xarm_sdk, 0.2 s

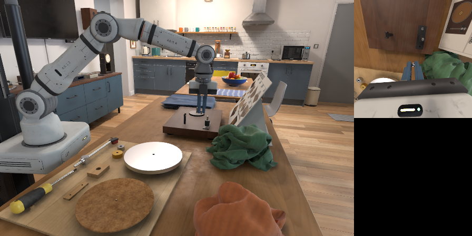R 712 69 140, 0 0 -100, 100 -1 0, 8. Base. Camera 649 -790 401, -4 94 -33, 100 5 2
arm.set_servo_cartesian([712.5, 68.6, 139.8, -179.7, 0.1, 89.5])
arm.set_gripper_position(60)
base.move(0.0, 0.0, 0.0)

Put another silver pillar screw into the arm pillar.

arm.set_servo_cartesian([739.0, 95.4, 117.2, -179.9, 0.0, 89.7])
arm.set_gripper_position(2)
